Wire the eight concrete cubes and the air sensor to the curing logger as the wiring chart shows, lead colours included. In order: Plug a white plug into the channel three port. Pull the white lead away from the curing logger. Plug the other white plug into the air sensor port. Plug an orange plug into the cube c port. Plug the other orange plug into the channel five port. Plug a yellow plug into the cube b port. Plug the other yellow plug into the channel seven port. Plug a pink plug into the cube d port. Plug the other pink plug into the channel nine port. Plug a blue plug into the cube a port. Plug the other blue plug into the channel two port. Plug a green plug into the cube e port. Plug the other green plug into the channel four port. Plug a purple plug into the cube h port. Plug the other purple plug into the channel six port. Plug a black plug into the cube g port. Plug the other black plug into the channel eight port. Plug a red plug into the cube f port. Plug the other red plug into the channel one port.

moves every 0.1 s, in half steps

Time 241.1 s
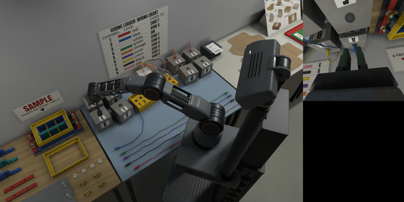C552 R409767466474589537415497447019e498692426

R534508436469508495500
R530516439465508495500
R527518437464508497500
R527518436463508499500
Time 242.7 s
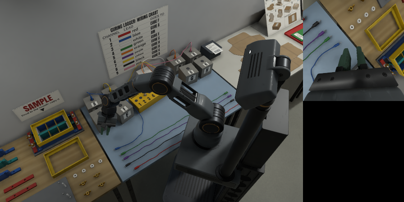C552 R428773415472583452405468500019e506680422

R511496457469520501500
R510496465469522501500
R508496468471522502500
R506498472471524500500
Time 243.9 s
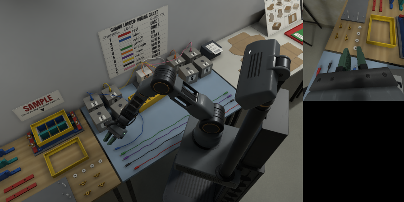C552 R433775402437550441426485566019e508678421

R513520515486534496500
R518524519489534495500
R520528523490534493500
R521532525493532492500
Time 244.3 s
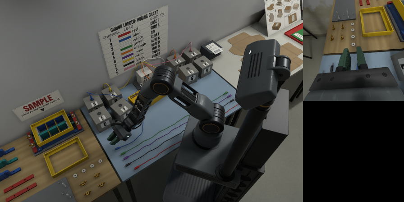C552 R436780406426548454445494583019e507679421

R521536525494530493500
R518544519495524496500
R514552513497518497500
R507556508499510497500
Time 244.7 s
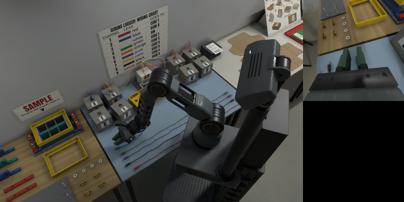C552 R440789410420550466460499592019e503683422

R504554502
R500546500
R500534500
R500520500
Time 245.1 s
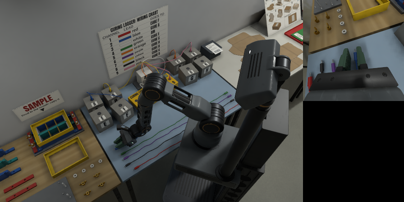C552 R440799411420550467462499592019e498691423

R500510500
hold
hold
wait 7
R500502500
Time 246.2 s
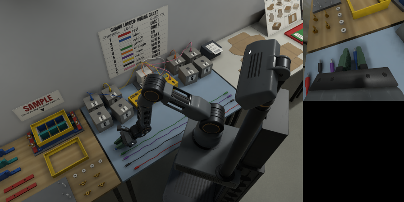C552 R440800411420550467461499592019e497692423

R500504500
R499508502
R499514502498502499500
R499516502
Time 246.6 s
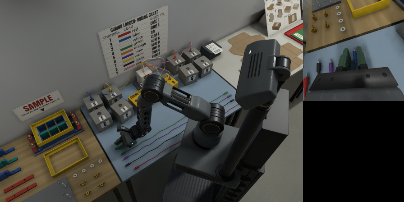C552 R440802411420550467462500592019e497694423

R500516500500500500500
R500514500
R500512500
hold
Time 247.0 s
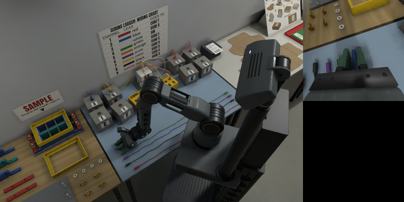C552 R440805411420550467462500592019e495697424

hold
R500500500500500500481
hold
hold
hold
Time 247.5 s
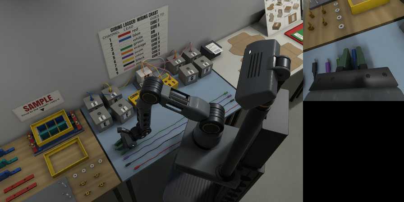C552 R440805411420550467462500592014e495697424

hold
hold
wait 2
R500498500
R501494498
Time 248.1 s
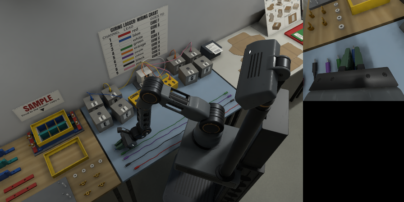C552 R440805411420550467462500592011e495697424

R502482496
R504470495
R506456492
R504442491500498500500
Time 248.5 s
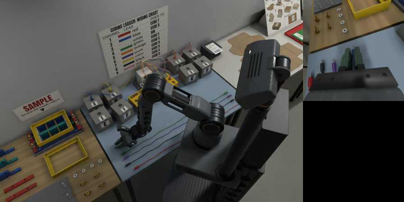C552 R441798409420550467462500592011e498691422

R502428490499494502500
R500418491501490503500
R497412492503484503500
R498412490505480504500
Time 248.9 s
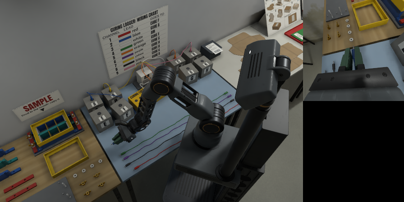C552 R441780408422549461454498589011e507678420

R499418488509476504500
R502426486513472506500
R505436485515470507500
R508444488516470508500
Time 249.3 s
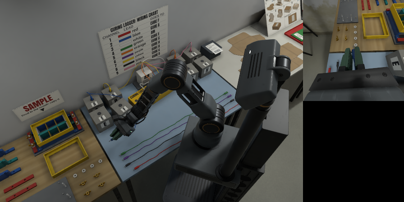C552 R442766405429550451438487577011e518668419

R509452491519470507500
R510460493520472505500
R511466496520472505500
R514468498522472506500
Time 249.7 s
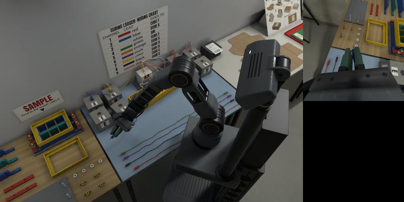C552 R444757403438555445424474560011e525664417

R515472500522474506500
R514474502523474506500
R513476506524474505500
R512478508524476505500
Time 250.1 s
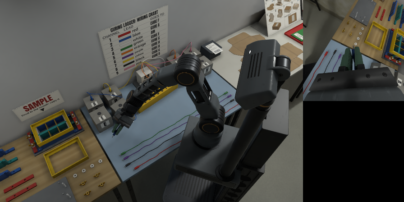C552 R447752404446563444416463539011e531661416

R511480509524476505500
R512482512526476505500
R510482516527478504500
R511482518527478504500
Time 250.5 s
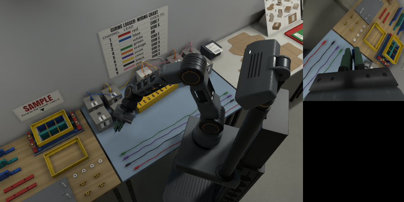C552 R449748407453572448412455516011e535658415

R511482518527478504500
R510482522527478504500
R509482524527480504500
R507484528528480502500
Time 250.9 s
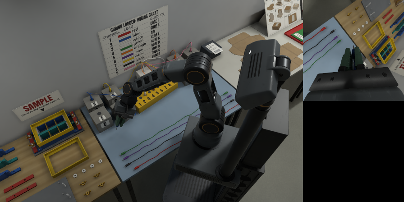C552 R452744412459580457413451493011e539657414

R506482529530480503500
R506482529530480503500
R507480532530480503500
R507478534530482503500
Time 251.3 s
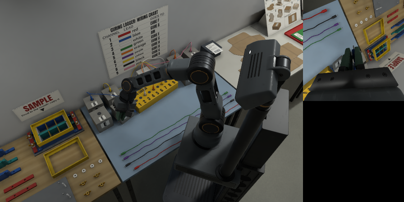C552 R453740418463587469417454470011e543656413

R504478535530484503500
R502476534531484503500
R503474537532482502500
R502474538532484502500
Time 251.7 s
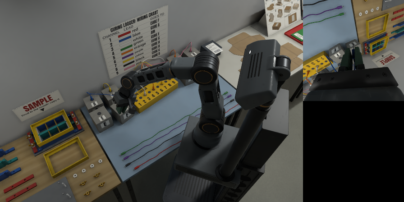C552 R454735426464592485422462450011e546655412

R501472542532484502500
R501470542532484502500
R501468542532486502500
R500464544532488502500
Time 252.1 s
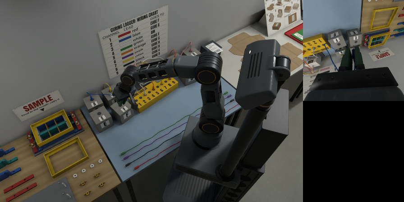C552 R454729435464593503429474435011e549654411

R500460544532488502500
R500460544532488502500
R500460544532488502500
R499458546530490501500
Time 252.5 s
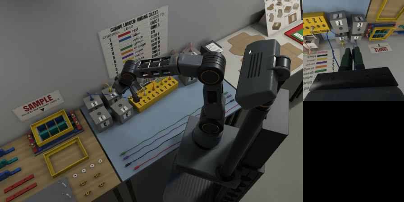C552 R454720444462590521435490424011e552654411

R502460554527496499500
R504460563521502498500
R506460573513510500500
R508462583506516501500
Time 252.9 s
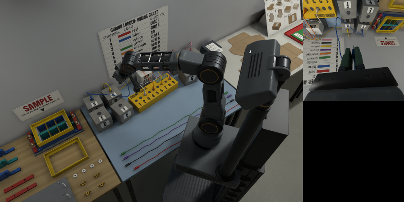C552 R455711458464587533433500426011e552654411

R513464587502520501500
R516464591502522501500
R516468591503522499500
R514476590501522498500
